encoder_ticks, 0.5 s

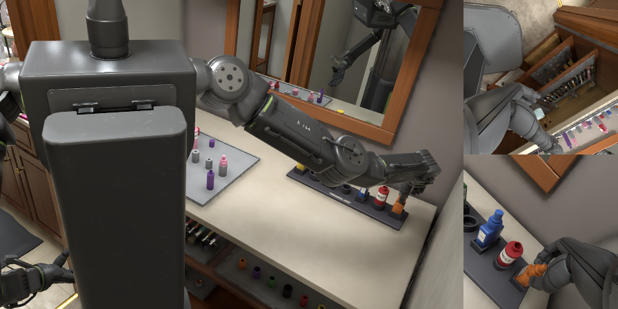R joints -38 49 65 42 79 -48 -41, 74 -807 906, 0 0 -100, 66 -75 0, 19, tips 13 22 105, 20 54 105, 6 54 106, -8 34 55, -18 33 50. L joints -54 7 2 97 107 -50 55, 146 114 815, 64 -73 22, -5 25 97, 81, tips 13 10 103, 18 -89 104, 3 -90 105, -11 -90 102, -24 -88 86. Torso joints 848. Base. Camera -620 -2 1621, 78 -28 -56, -28 -96 8
1618,2607,2793,2521,2944,1501,1584,19,13,22,105,20,54,105,6,54,106,-8,34,55,-18,33,50,1435,2129,2073,3146,3263,1484,2676,81,13,10,103,18,-89,104,3,-90,105,-11,-90,102,-24,-88,86,848,0,0,2048

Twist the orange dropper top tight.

1617,2568,2705,2728,2393,1440,2573,1,14,41,100,19,47,103,5,44,102,-8,34,54,-18,33,48,1435,2129,2073,3147,3262,1485,2676,81,13,10,103,18,-89,104,3,-90,105,-11,-90,102,-24,-88,86,848,0,0,2048
